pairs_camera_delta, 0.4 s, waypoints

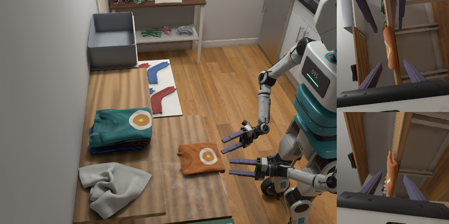R 300 185 1668, -89 34 -29, 7 74 66, 77. L 320 277 1564, -98 -6 17, 7 74 67, 77. Base. Camera 2006, 0 -75 -66

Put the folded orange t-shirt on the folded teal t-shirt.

R: position x=-45 y=+12 z=-15 rotation rx=+0.4 ry=+0.0 rz=+0.1 | L: position x=-47 y=-4 z=+2 rotation rx=+0.0 ry=+0.0 rz=+0.0 | base forward=+0 left=+0 turn_left=+0.0
